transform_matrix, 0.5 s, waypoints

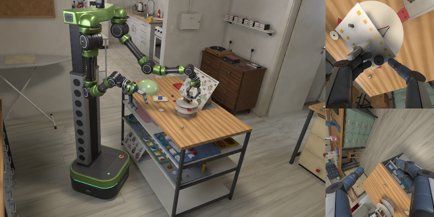R 505 -362 327, 62 -12 -78, -78 -1 -62, 72, tips 0 -45 145, 12 44 147, -12 44 147. L 742 237 184, -7 -1 -100, 98 20 -7, 35, tips 0 27 145, 12 -25 146, -12 -25 146. Base. Camera 1010 -1755 1093, -22 86 -47, 95 29 9
right matrix: -0.070 -0.783 0.619 0.505 -0.993 -0.006 -0.119 -0.362 0.097 -0.623 -0.777 0.327; gripper: 0.072; thumb: 0.000 -0.045 0.145; index: 0.012 0.044 0.147; middle: -0.012 0.044 0.147
left matrix: -0.201 0.977 -0.067 0.742 0.980 0.201 -0.014 0.237 0.000 -0.068 -0.998 0.184; gripper: 0.035; thumb: 0.000 0.027 0.145; index: 0.012 -0.025 0.146; middle: -0.012 -0.025 0.146
base: 0.000 0.000 0.000

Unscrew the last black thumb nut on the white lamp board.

right matrix: -0.070 -0.782 0.619 0.505 -0.993 -0.006 -0.119 -0.361 0.097 -0.623 -0.776 0.327; gripper: 0.073; middle: -0.012 0.045 0.147
left matrix: -0.206 0.976 -0.065 0.742 0.979 0.206 -0.009 0.236 0.005 -0.066 -0.998 0.184; gripper: 0.000; thumb: 0.000 -0.011 0.129; index: 0.012 0.006 0.136; middle: -0.012 0.005 0.136
base: 0.000 0.000 -0.001
